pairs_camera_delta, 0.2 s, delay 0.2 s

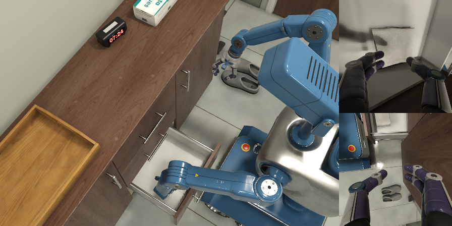R 251 -182 1579, -23 54 81, -82 -55 13, 36, tips 0 -27 145, 12 26 147, -12 26 146. L 33 362 1776, 27 0 96, 43 -89 -12, 48, tips 0 32 145, 12 -32 147, -12 -33 146. Camera 1955, -2 -44 -90

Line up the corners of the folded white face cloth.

R: position x=+0 y=+0 z=+0 grip=+1 thumb thumb_x=+0 thumb_y=+0 thumb_z=+0 index index_x=+0 index_y=+1 index_z=+0 middle middle_x=+0 middle_y=+1 middle_z=+0 | L: position x=-3 y=+10 z=+23 rotation rx=-7.7 ry=-4.6 rz=+0.5 grip=-3 thumb thumb_x=+0 thumb_y=-1 thumb_z=+0 index index_x=+0 index_y=+2 index_z=+0 middle middle_x=+0 middle_y=+1 middle_z=+0
